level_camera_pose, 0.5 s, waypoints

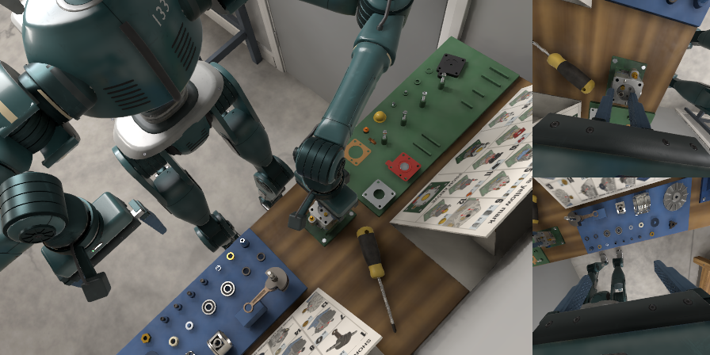R -333 590 162, 0 100 0, -74 0 -67, 110. L -40 809 295, 0 100 0, -67 0 74, 26. Base. Camera 888, -18 89 41, 98 20 0
R417648291500600500426500433110 L490702324500600500433500574026 B500500500

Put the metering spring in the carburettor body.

L496695334500600500433500574026
